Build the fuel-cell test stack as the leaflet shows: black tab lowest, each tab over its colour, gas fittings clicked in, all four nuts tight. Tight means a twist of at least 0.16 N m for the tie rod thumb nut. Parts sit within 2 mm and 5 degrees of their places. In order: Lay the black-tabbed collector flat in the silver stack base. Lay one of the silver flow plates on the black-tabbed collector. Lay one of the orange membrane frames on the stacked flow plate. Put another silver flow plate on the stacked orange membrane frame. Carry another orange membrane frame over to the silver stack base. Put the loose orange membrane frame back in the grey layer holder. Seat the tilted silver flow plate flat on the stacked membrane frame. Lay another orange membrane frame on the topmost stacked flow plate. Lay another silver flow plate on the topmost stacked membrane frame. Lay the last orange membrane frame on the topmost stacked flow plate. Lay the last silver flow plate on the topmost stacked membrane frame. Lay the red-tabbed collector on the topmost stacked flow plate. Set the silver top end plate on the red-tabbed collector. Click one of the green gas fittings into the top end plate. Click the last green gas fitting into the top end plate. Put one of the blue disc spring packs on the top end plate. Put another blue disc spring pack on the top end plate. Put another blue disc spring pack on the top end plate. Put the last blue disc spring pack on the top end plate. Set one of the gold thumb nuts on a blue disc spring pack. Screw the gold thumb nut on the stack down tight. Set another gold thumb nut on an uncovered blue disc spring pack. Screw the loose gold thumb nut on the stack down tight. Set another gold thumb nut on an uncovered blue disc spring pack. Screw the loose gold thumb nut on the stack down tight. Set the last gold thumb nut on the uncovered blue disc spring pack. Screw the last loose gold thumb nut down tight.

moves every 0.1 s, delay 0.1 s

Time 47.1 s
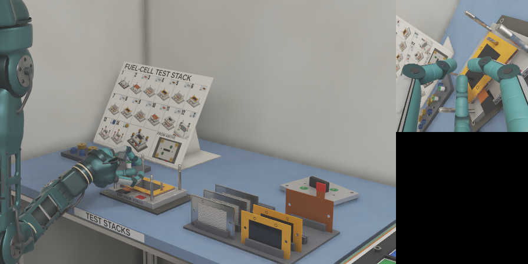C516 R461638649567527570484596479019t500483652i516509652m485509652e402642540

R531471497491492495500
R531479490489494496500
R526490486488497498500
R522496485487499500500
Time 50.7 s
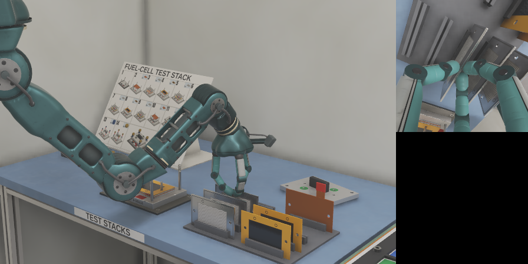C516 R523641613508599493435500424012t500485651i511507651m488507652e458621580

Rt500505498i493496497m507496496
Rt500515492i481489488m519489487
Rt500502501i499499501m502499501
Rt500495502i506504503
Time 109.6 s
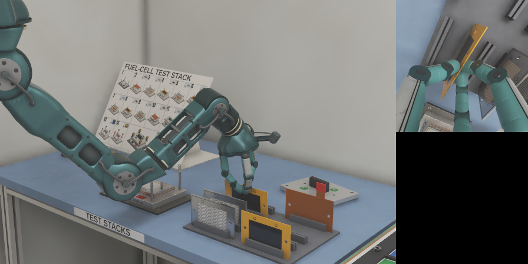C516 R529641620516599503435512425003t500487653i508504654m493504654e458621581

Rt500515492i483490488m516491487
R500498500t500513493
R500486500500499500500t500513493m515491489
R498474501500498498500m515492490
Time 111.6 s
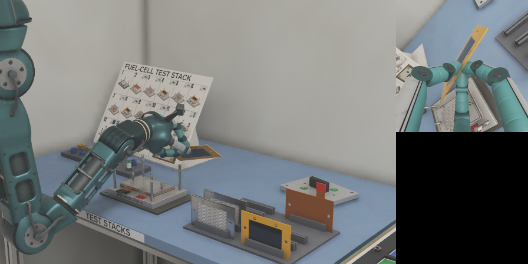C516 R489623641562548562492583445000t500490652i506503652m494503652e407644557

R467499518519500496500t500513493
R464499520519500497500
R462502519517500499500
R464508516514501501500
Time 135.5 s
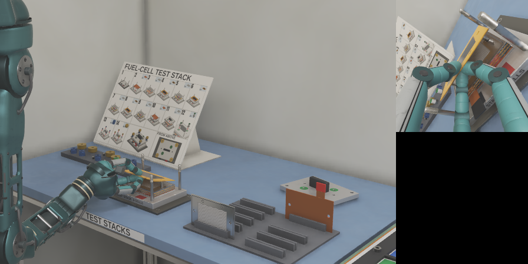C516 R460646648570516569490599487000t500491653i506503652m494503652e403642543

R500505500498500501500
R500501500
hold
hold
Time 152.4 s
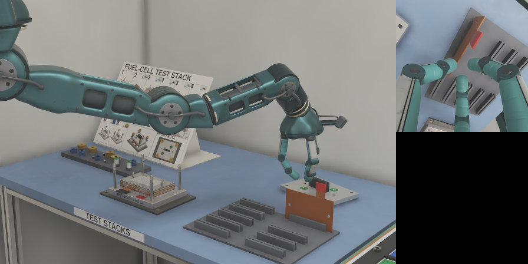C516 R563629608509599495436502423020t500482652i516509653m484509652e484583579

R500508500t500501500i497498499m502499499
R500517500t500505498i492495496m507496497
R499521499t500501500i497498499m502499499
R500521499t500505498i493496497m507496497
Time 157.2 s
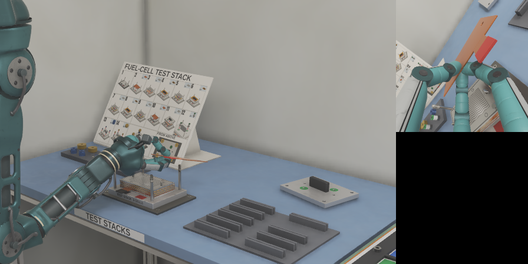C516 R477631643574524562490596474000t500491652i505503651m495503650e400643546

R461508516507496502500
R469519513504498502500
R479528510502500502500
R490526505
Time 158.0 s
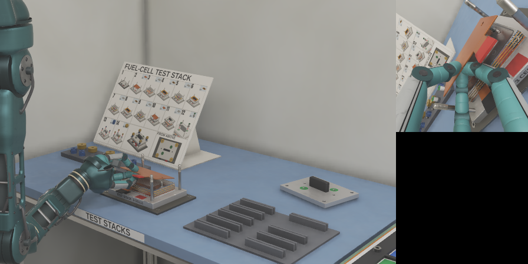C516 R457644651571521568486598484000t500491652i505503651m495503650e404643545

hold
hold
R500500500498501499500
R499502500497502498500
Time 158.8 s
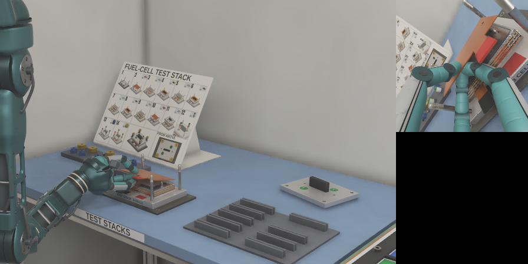C516 R457646652573521565488598482000t500491652i505503651m495503650e404643546

R500500499499500501500
hold
R500500500
hold
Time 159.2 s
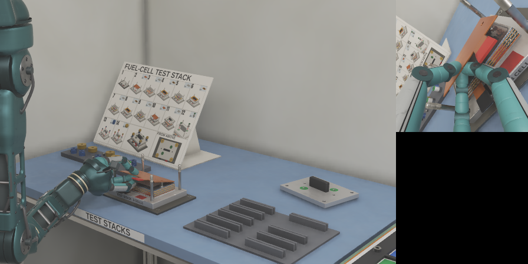C516 R457647651572522565487597481000t500491652i505503651m495503650e404643546

hold
hold
R500500499
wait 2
Rt500527481i470483472m529483474
Rt500514493i484491489m515491490
Rt500499500i499500500m501500500
Ri501500500m499500500
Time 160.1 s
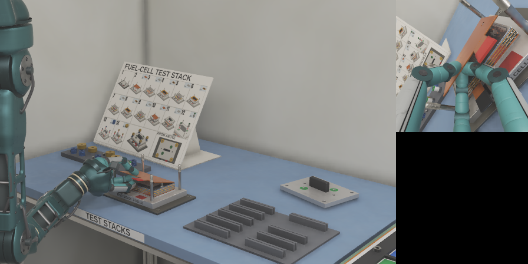C516 R457647651572522565487597481000t500490652i506503651m494503651e404643545

Rt500499500i501501500m499501500
Rt500499499i501501499m499501499
Rt500498499i502501499m498501499
Rt500498499i502501499m498501499
Rm497502500
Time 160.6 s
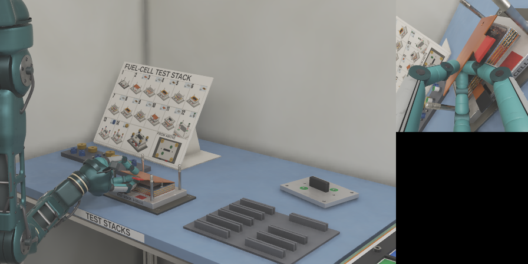C516 R457647651572522565487597481005t500487652i509505651m492504650e404643545

R497500498
R492500495
R489500493
R488499492t500499500i501501500m499501500
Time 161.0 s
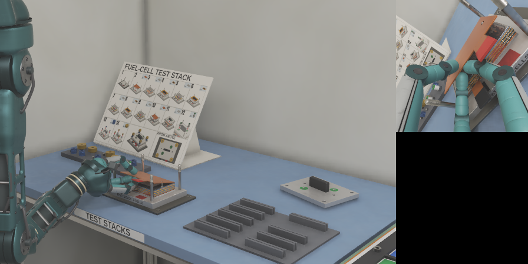C516 R456647650572522565487597481009t500486652i510506651m490506650e404643544

R491492495t500493500i508505500m492504501
R497480499t500488501i513508501m487507502
R501472503499495500500t500489500
R503468505498489498500t500493500
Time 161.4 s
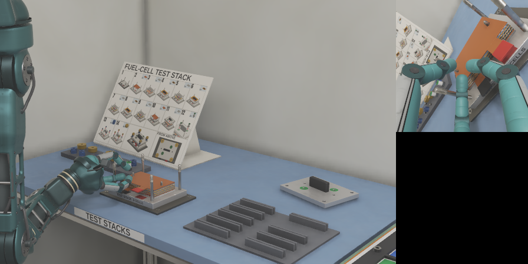C516 R452643648572522565487597481021t500480652i516509651m484509651e405642541

R502470507496485497500
R499474509494484497500
R497480511493485496500
R496485512492486496500
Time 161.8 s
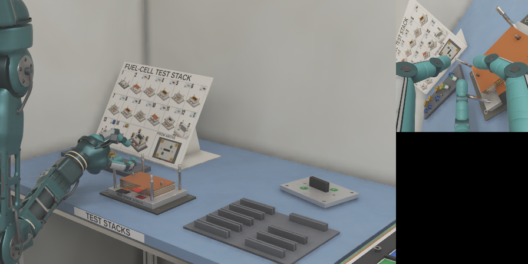C516 R452630651559525577495596473037t500473652i523513652m477513653e401642539

R495487513491486496500
R494489513490486496500
R494492513489487497500
R494493513488487496500
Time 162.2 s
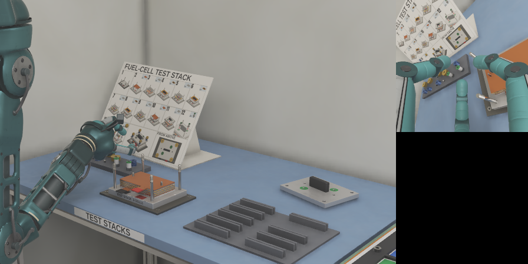C516 R450624657544532584508592461038t500473652i523513652m477514653e401643544

R494493513488486495500
R494494512488487495500
R495495511487488495500
R496495510486488495500
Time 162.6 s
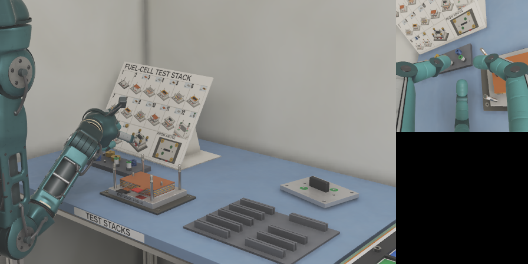C516 R447622663530545584524582448038t500473652i523513652m477514653e405644555

R496495510486488494500
R496495510486489494500
R496495510485489494500
R495495510485489495500
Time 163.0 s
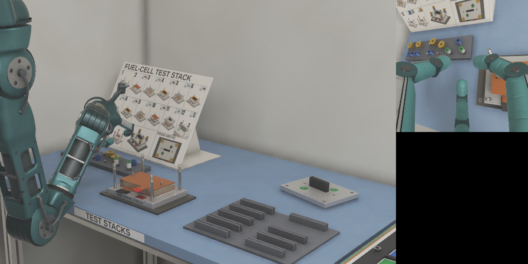C516 R445620667521559578541567438038t500473652i523513652m477514653e414642569

R495495510485490495500
R495495510484491495500
R495495511484491496500
R495495512483491497500
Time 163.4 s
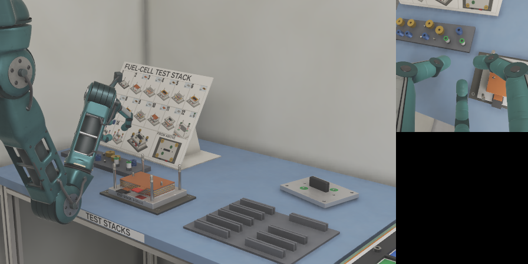C516 R442618671515576563557545432038t500473652i523513652m476514653e425634590

R495494513483493498500
R494493514483494500500
R493493515482495501500
R493493515481496501500
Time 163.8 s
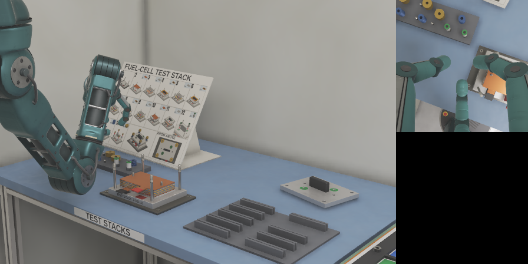C516 R440616677512590543566525429038t500473652i523513652m477514653e429622608

R493493516482497503500
R492493518482498504500
R492495519483500505500
R491499520484502507500
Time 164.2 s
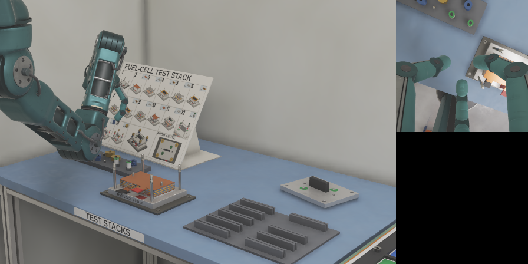C516 R437614682508598519568509427038t500473652i523513652m477514653e430610620

R492506518487502506500
R494515513493501503500
R497517507
R499509502
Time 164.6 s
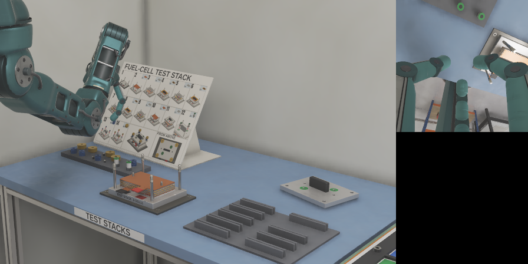C516 R433617689500600499566499425038t500473652i523513652m477514653e429600627

hold
hold
B502500498
B508500490
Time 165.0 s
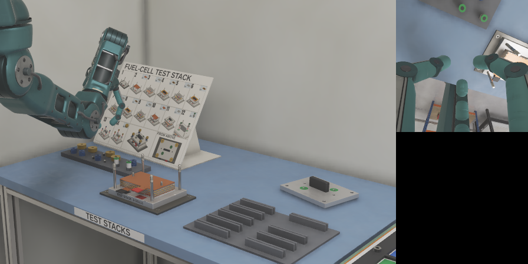C516 R433619690500600500566500425038t500473652i523513652m477514653e429601627

B516500478
B525499467
B534499458
R504501500 B541498450
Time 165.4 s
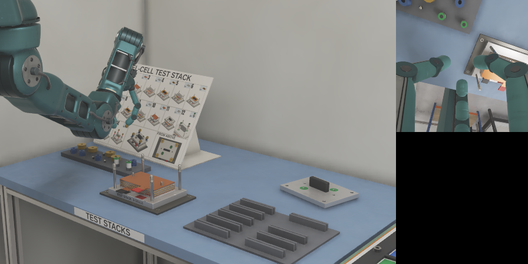C516 R448619689501600500560499420038t500473652i523513652m477514653e440601627

R503501500 B546498440
R502500499500501501500 B551497433
B553497429
B554497426
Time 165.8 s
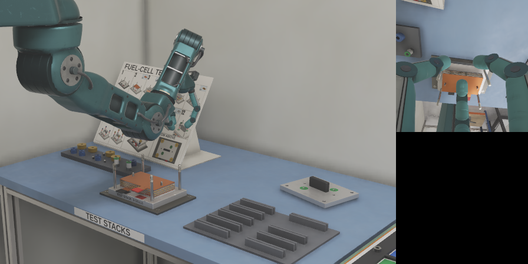C516 R492619685500600500544500410038t500473652i523513652m477514653e472601624

B554497426
R500499499 B551497429
B547497434
B542497441
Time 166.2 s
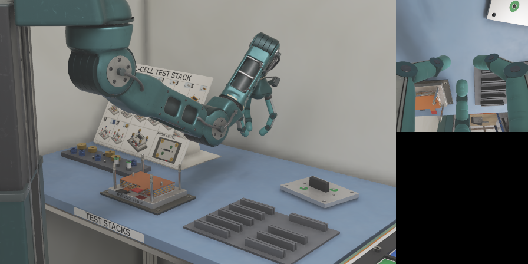C516 R548619665499600500520500402038t500473652i523513652m477514653e517601610

B536498450
B529499462
R497499501 B520499474
R497499502 B511499485
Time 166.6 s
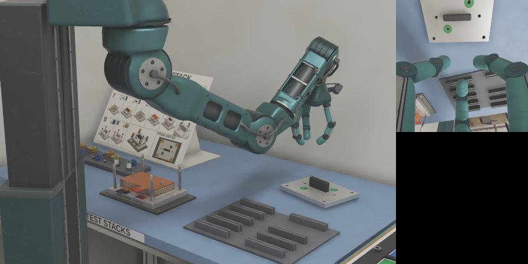C516 R575619649499600500507500400038t500473652i523513652m477514653e533601601

R496499502500499499500
hold
hold
hold
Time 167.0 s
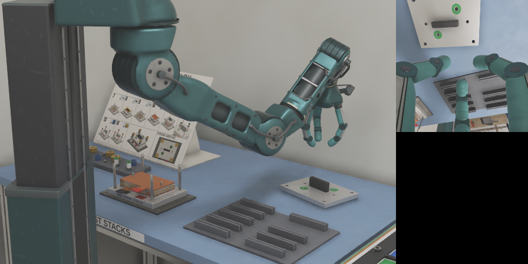C516 R579619647500600500506500400038t500473652i523513652m477514653e537601599

hold
hold
hold
hold
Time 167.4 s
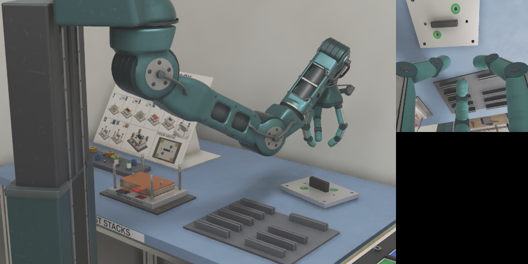C516 R580619646500600500506500400038t500473652i523513652m477514653e537601599

R501508506 B500500500
R505519512501499501500
R507529519501497501500
R508535524500496499500
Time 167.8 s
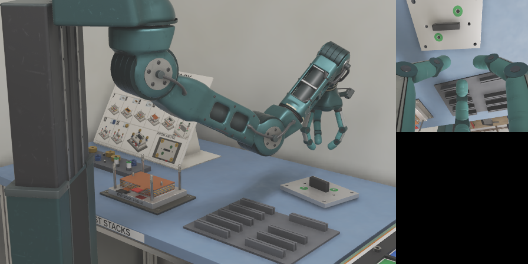C516 R580623649499600501506501400038t500473652i523513652m477514653e536602599

R508537525500496498500
R507537524500497499500
R505531517
R504522510500501499500
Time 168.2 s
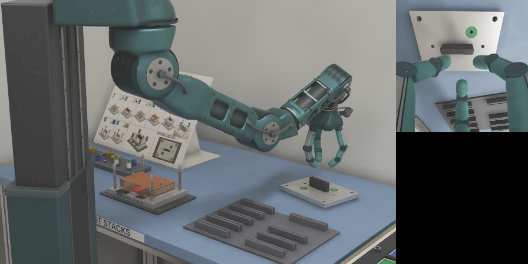C516 R583639659499600500512500401038t500473652i523513652m476514653e535599603

R502511504
R500503501
hold
hold
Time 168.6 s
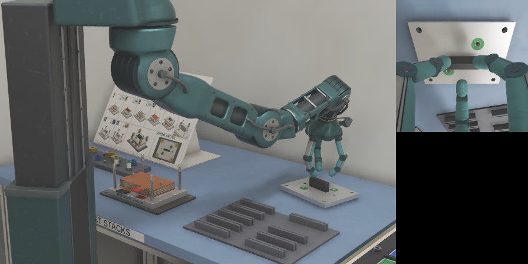C516 R584645662500600499511499401038t500473652i523513652m476514653e535599604

R501508500
R501516500
R500518500
R500516500501500500500
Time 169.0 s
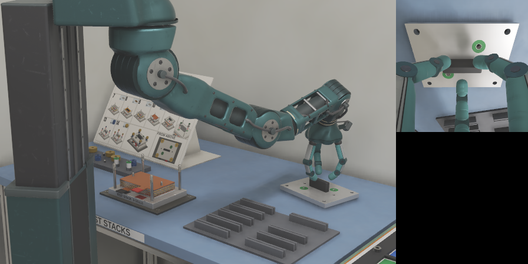C516 R584649662500600500511500401038t500473652i523513652m476514653e535599604

R500510500
hold
hold
Rt500502500i498499500m503499500
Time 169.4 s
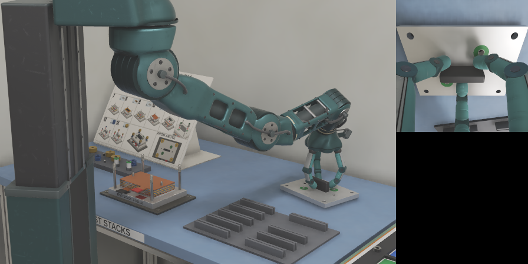C516 R584653662500600500511500401038t500473652i523513652m476514653e534600604

Rt500505500i496498500m504497500
hold
Rt500505500i496498500m505497500
Rt500505500i496498500m505497500
Ri496498500
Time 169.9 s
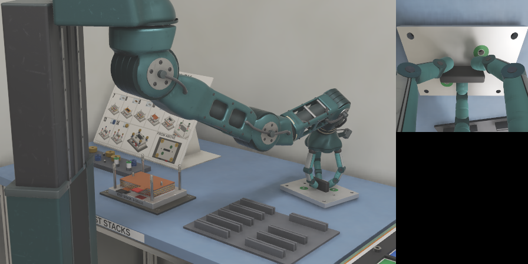C516 R584653662500600500511500401027t500479652i519511652m481511653e534600604

Rt500504500i496498500m500500499
Rt500504500i496498500
Rt500504500i496498500
Rt500504500i496498500
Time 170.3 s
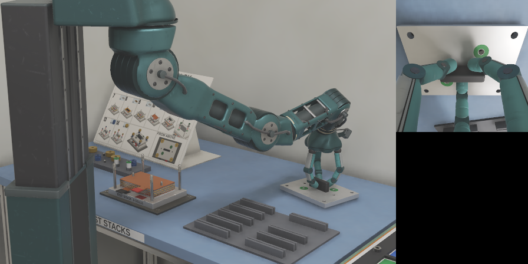C516 R584653662500600501511500401021t500483652i516509652m481511653e534600604

Rt500505500i496497500
Ri496497500
Rt500499500i495497500
Rt500499500i495497500
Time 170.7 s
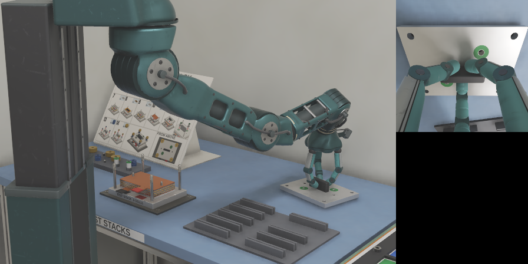C516 R584653662500600501511501401016t500488653i512507653m481511652e534600604

Ri494497499
hold
Rt500513493i483490488m516491492
Rt500525485i469482474m530482480
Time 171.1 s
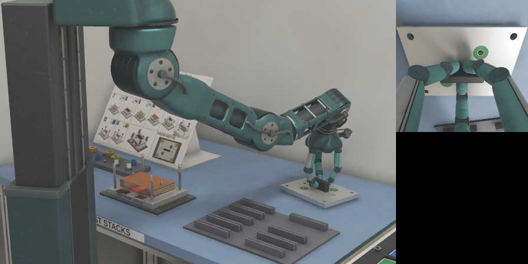C516 R584653662500600501511501401014t500487653i509505654m480511652e534600604

R499498500t500531477i462478459m539477467
R499489500t500522485i469482471m534480475
R500479500t500520486i471483472m532481476
R500472500t500522484i468481468m536479472
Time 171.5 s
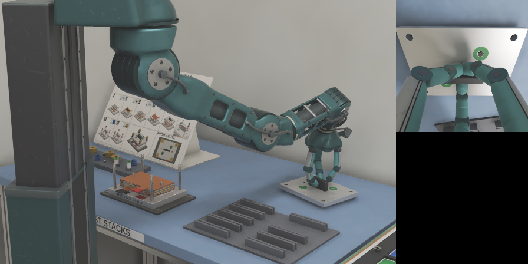C516 R584651662500600500511500401006t500494649i505503651m481511652e534600604

R500472499t500525481i465480463m539478468
R500481499
hold
hold
